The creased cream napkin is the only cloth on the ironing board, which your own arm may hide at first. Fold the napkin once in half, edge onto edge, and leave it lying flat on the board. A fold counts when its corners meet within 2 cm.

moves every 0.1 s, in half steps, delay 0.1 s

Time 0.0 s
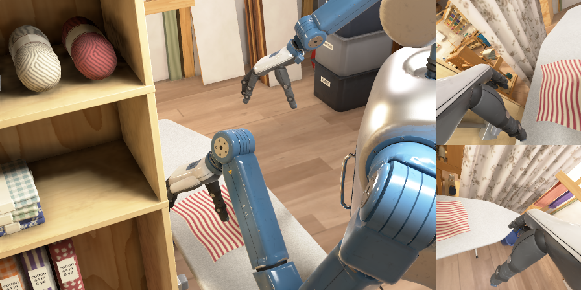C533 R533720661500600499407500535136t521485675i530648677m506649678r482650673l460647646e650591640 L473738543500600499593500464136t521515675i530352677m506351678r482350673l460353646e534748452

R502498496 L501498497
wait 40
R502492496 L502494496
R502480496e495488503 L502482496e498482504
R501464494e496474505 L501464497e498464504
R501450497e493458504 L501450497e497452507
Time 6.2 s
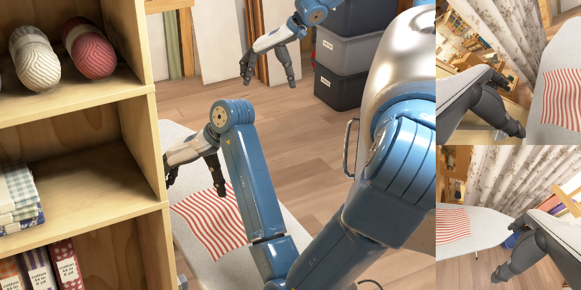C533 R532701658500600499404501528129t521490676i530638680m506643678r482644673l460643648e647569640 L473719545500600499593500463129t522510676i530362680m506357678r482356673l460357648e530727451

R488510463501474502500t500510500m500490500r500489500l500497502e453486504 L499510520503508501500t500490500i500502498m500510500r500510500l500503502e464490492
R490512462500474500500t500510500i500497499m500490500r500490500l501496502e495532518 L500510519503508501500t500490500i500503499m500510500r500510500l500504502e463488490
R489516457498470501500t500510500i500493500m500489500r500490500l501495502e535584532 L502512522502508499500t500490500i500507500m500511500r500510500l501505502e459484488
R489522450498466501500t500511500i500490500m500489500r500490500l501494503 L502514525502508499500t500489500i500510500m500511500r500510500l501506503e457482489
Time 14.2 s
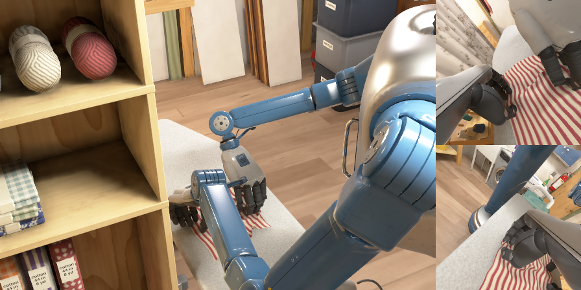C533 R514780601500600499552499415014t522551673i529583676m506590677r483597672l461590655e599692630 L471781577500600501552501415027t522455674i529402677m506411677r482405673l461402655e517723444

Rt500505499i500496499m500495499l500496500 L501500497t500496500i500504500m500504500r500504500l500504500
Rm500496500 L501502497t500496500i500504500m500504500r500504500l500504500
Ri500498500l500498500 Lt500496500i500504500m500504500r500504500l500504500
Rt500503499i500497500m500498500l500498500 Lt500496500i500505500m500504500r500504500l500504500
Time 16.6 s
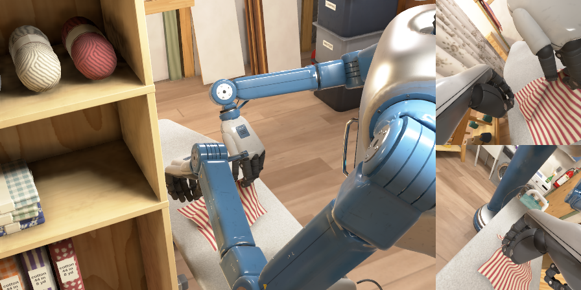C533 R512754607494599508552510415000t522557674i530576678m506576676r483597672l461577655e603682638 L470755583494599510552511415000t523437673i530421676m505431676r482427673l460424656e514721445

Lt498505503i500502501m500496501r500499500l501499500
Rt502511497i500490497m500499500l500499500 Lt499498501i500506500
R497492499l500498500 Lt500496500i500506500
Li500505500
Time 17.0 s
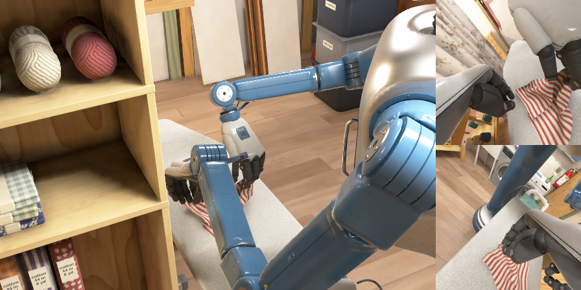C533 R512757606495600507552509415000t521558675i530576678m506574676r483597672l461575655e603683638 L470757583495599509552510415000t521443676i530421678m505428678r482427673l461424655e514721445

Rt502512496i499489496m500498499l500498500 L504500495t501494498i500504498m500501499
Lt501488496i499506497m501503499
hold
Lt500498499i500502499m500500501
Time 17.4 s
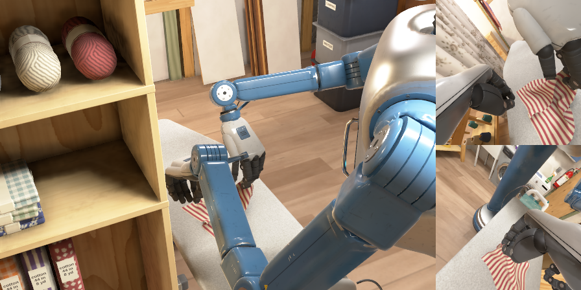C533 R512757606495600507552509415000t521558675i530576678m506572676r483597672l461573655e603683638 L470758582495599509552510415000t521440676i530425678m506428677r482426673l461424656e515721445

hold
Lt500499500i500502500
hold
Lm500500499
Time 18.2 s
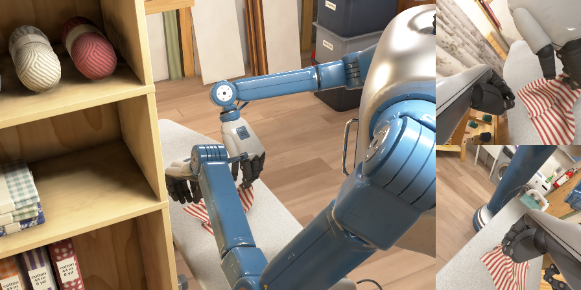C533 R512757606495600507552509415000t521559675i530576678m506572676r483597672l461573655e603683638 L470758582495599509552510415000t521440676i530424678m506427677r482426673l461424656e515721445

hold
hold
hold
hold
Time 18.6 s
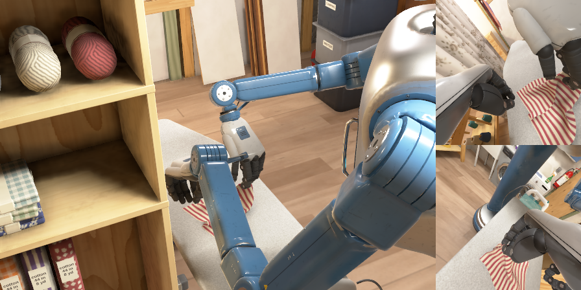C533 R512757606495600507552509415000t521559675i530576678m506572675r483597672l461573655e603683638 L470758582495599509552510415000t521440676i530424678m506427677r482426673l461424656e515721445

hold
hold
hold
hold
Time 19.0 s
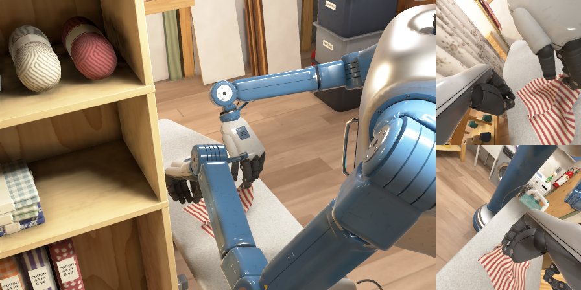C533 R512757606495600507552509415000t521559675i530576678m506572675r483597672l461573655e603683638 L470758582495599509552510415000t521440676i530424678m506427677r482426673l461424656e515721445

hold
hold
hold
hold
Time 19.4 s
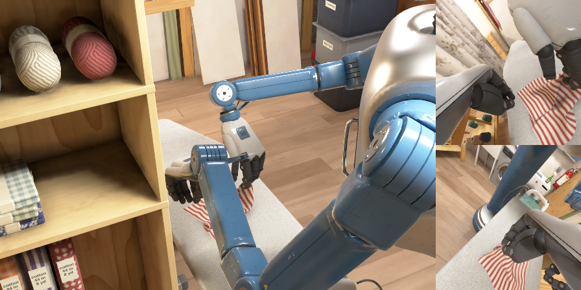C533 R512757606495600507552509415000t521559675i530576678m506572675r483597672l461573655e603683638 L470758582495599509552510415000t521440676i530424678m506427677r482426673l461424656e515721445

hold
hold
hold
hold
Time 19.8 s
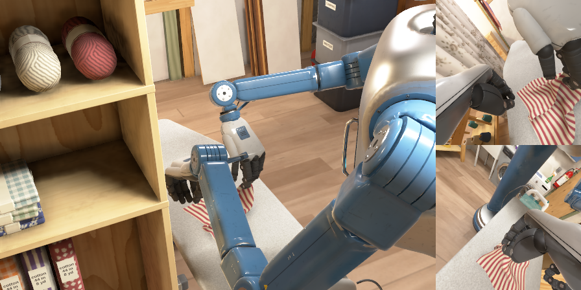C533 R512757606495600507552509415000t521559675i530576678m506572675r483597672l461573655e603683638 L470758582495599509552510415000t521440676i530424678m506427677r482426673l461424656e515721445

hold
hold
hold
hold
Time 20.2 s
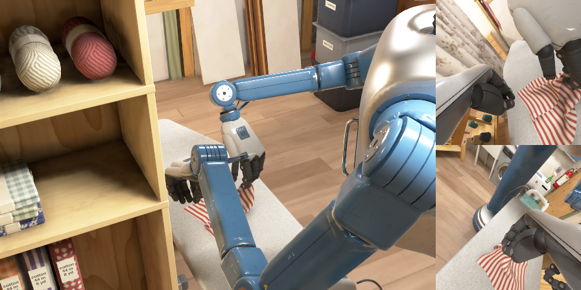C533 R512757606495600507552509415000t521559675i530576678m506572675r483597672l461573655e603683638 L470758582495599509552510415000t521440676i530424678m506427677r482426673l461424656e515721445

hold
hold
hold
hold
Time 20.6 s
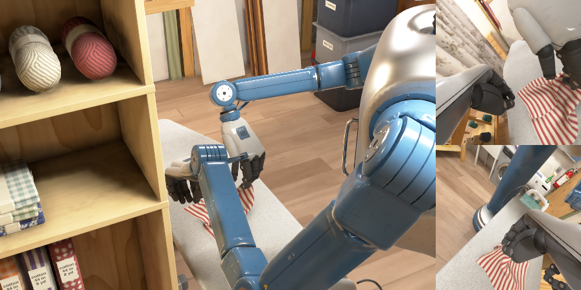C533 R512757606495600507552509415000t521559675i530576678m506572675r483597672l461573655e603683638 L470758582495599509552510415000t521440676i530424678m506427677r482426673l461424656e515721445

hold
hold
hold
hold
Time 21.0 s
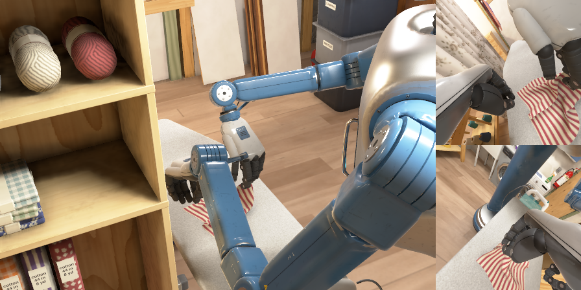C533 R512757606495600507552509415000t521559675i530576678m506572675r483597672l461573655e603683638 L470758582495599509552510415000t521440676i530424678m506427677r482426673l461424656e515721445

hold
hold
hold
hold
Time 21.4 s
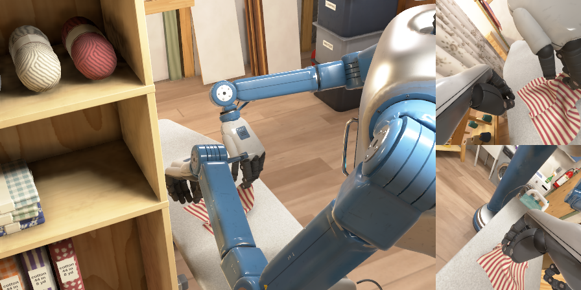C533 R512757606495600507552509415000t521559675i530576678m506572675r483597672l461573655e603683638 L470758582495599509552510415000t521440676i530424678m506427677r482426673l461424656e515721445

L508498497t500498499
L518500498501500502500t500504500i500497500m500495501r499494500l499495500
L528502499504500502500t500515501i500489500m500486502r500490499l500489500
L535506499505500504500t500523501i500480500m500482500r500476501l500480500
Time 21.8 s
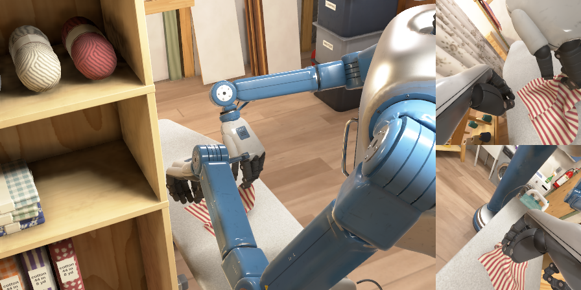C533 R512757606495600507552509415000t521559675i530576678m506572675r483597672l461573655e603683638 L472758582495599509552511415000t521441676i530423678m506426677r482425673l461423655e516722445

L541512497505500504500t500520500i500482500m500486499r500482500l500487500
L543520496505500504500m500487500r500487500l501489500
L538526497508500505500l500493499
L532532498507500503500
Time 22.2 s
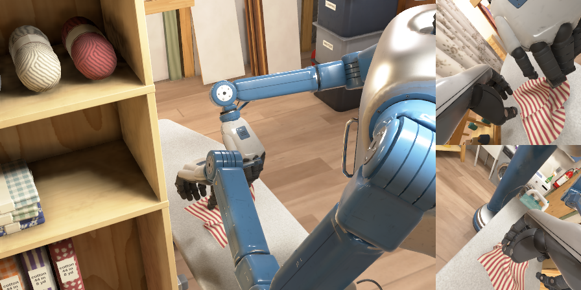C533 R512757606495600507552509415000t521559675i530576678m506572675r483597672l461573655e603683638 L479761583492599513551515416038t521464676i530403678m506406678r482403673l461404656e522726442

L522534498505500504500m500499500
L513528499
L508520497504498502500
L505510497
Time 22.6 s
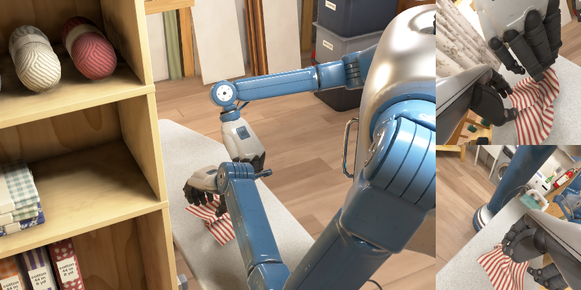C533 R512757606495600507552509415000t521559675i530576678m506572675r483597672l461573655e603683638 L484768583490598516551519416042t521465676i530402678m506402678r482401673l461399655e527728439

L502504496
hold
hold
hold
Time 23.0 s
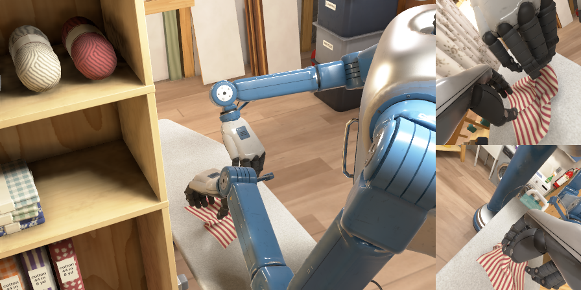C533 R512757606495600507552509415000t521559675i530576678m506572675r483597672l461573655e603683638 L485770583489598517551521417042t521465676i530402678m506402678r482401673l461399655e529729439

hold
hold
hold
hold
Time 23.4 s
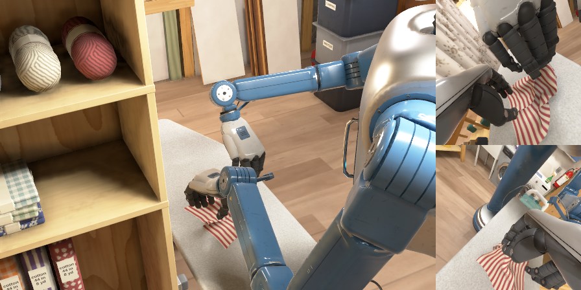C533 R512757606495600507552509415000t521559675i530576678m506572675r483597672l461573655e603683638 L485770583489598517552521417042t521465676i530402678m506402678r482401673l461399655e529729439

R502502499 L505500490
R503508498 L510504482e495500484
R505516497 L511514476e500504478
R506518498 L509522477503500501500
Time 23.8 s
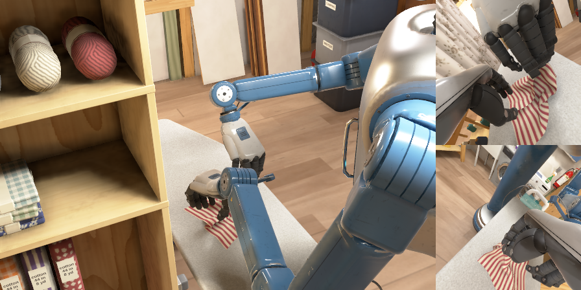C533 R512758606495600507552509415000t521559675i530576678m506572675r483597672l461573655e603683637 L485770582489598517552521417042t521465676i530402678m506402678r482401673l461399655e529729437

R504518500 L510530482
R504516500 L506530487
R503514498 L504524491501500502500
R503508498 L501516494
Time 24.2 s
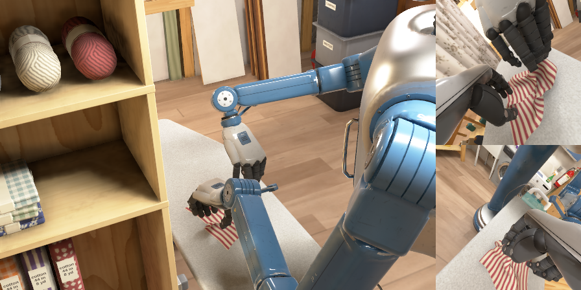C533 R513762606495600507552509415000t521559675i530576678m506572675r483597672l461573655e603685637 L487776578489598518551522417042t521465676i530402678m506402678r482401673l461399655e532731433

R502502499 L502506496
hold
R501498497
L501498497
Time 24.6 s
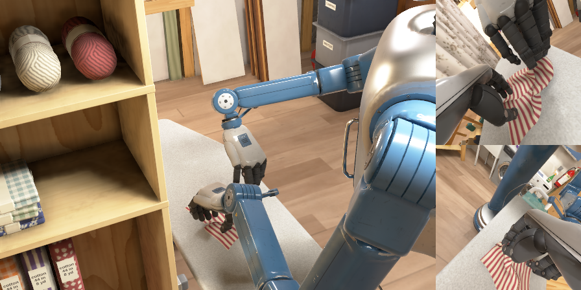C533 R513764607495600507552509415000t521559675i530576678m506572675r483597672l461573655e604685636 L487778578488597519551522417042t521465676i530402678m506402678r482401673l461399655e533731432

hold
hold
L502500499
L502504499
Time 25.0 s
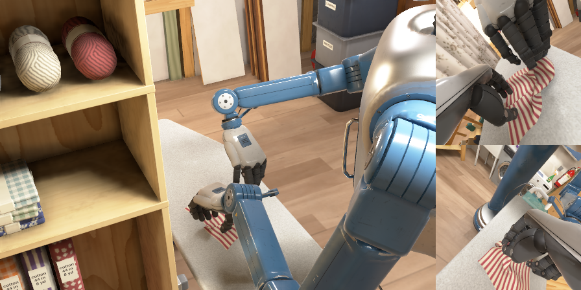C533 R513764606495600507552509415000t521559675i530576678m506572675r483597672l461573655e604685636 L487779578488597519551522417042t521465676i530402678m506402678r482401673l461399655e533731432

L501504497
hold
L501502497t501501501
hold
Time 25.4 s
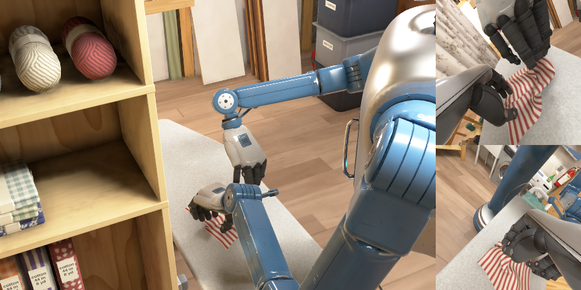C533 R513764606495600507552509415000t521559675i530576678m506572675r483597672l461573655e604685636 L487779578488598519551522417041t521465676i530402678m506402678r482401673l461399655e532731432

L506502494
L510502489
L517502482
L521504477
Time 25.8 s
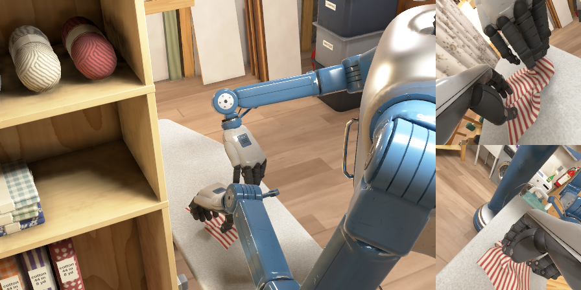C533 R513764606495600507552509415000t521559675i530576678m506572675r483597672l461573655e604685636 L488779577488597519551522417040t521463677i530402678m506402678r482401673l461399655e533731431

L523504476t500504501
L524506478
L524506478t500506501
L526508478t500507501
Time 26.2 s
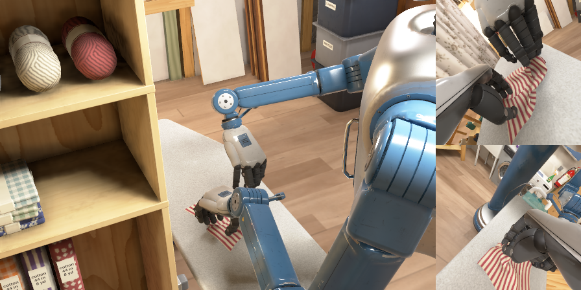C533 R513764606495600507552509415000t521559675i530576678m506572675r483597672l461573655e604685636 L492779573488597519551523417038t521461676i530402678m506402678r482401673l461399655e536733427

L528508480t500508501
L529508479t501510501
L528508480t501511501
L529510482t501511501
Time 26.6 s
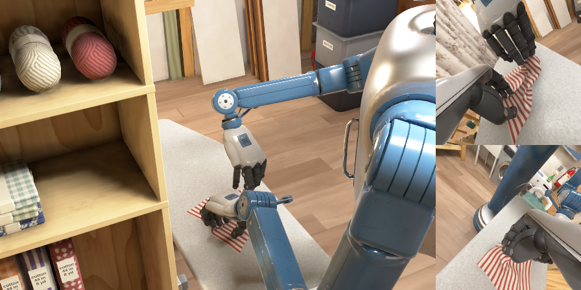C533 R513764606495600507552509415000t521559675i530576678m506572675r483597672l461573655e604685636 L497779570488597519551523417037t521461676i530402678m506402678r482401673l461399655e540734424

L526508486t501512502
L520504487t501513502
L513492491t501513502
L507478496t501512502
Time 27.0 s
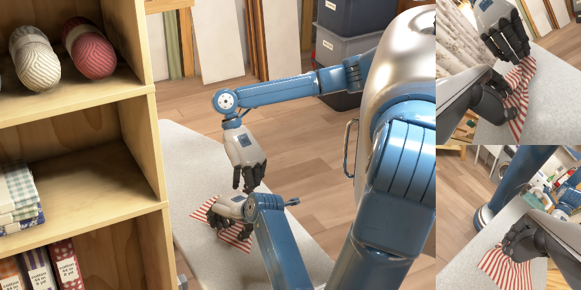C533 R513764606495600507552509415000t521559675i530576678m506572675r483597672l461573655e604685636 L501779568488597519551523417040t521463676i530402678m506402678r482401673l461399655e543735421

L503464498
L500458500t500495500
L500472500t500491499
Lt499492499
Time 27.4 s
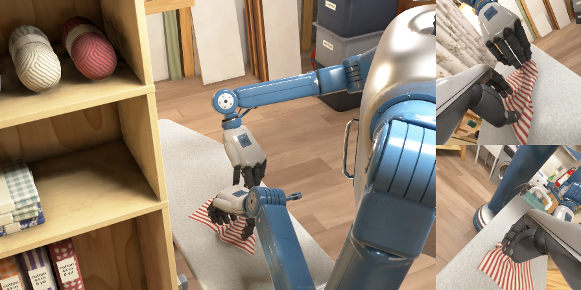C533 R513764606495600507552509415000t521559675i530576678m506572675r483597672l461573655e604685636 L501773567488597519551523417050t522474678i530402678m506402678r482401673l461399655e543735422

hold
hold
L502498496
L497496499499500498500t500502500i500497500m500498500r500498500l500497500
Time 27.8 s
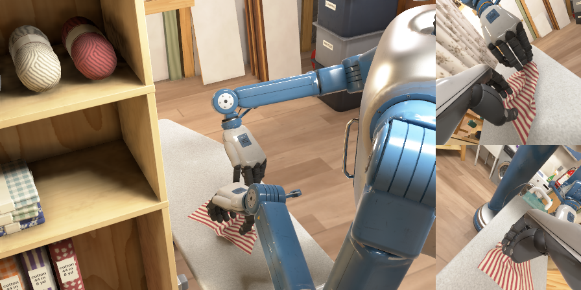C533 R513764606495600507552509415000t521559675i530576678m506572675r483597672l461573655e604685636 L501772568488597519551522417042t521466677i530402678m506402678r482401673l461399655e542734422

L485492510495498496500t500505500i500494500m500494500r500494500l500494500
L472488523491496494500t500508500i500491500m500491500r500492500l500491500
L458488534487496491500
L450492541484494489500r500497500
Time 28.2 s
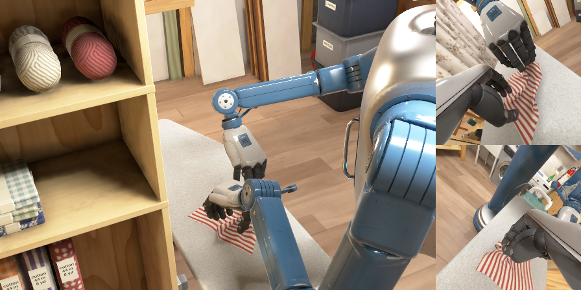C533 R513764606495600507552509415000t521559675i530576678m506572675r483597672l461573655e604685636 L498771570490598516553518417053t521471677i530396678m506396678r482395673l461392655e540734427

L447500543484492489500
L455508541485494491500e456470580
L468510528488494493500e457472556
L479506516495496496500e467480533
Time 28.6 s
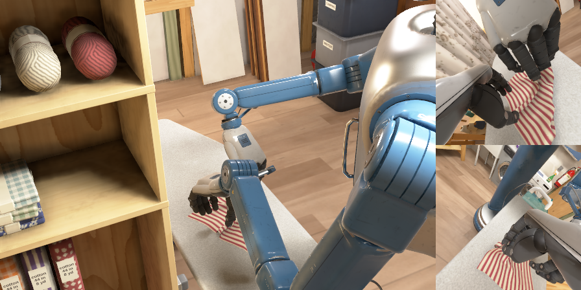C533 R513764607495600507552509415000t521559675i530576678m506572675r483597672l461573655e603685636 L488772578498600503558503418060t521474677i530393678m506393678r482392673l461389655e531729444

L492504503499498498500e483490514
hold
hold
hold
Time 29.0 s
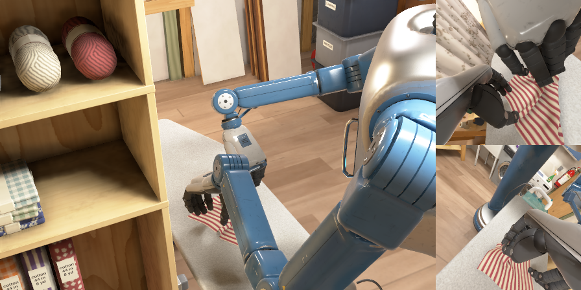C533 R513764606495600507552509415000t521559675i530576678m506572675r483597672l461573655e604685636 L485773581501600500559499419060t521474677i530393678m506392678r482392673l461389655e526726448

hold
hold
hold
hold
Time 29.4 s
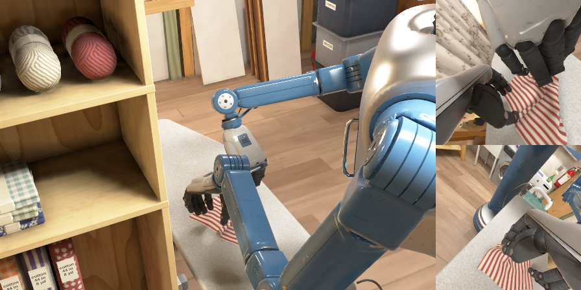C533 R513764607495600507552509415000t521559675i530576678m506572675r483597672l461573655e604685636 L485773581501600500559500419060t521474677i530393678m506392678r482392673l461389655e526726448

hold
hold
L509498492500494500500t500497500i500501500m500502500r500501500l500503500e499500503
L517502486500488500500t500494500i500505500m500506500r500505500l500506500e502502496
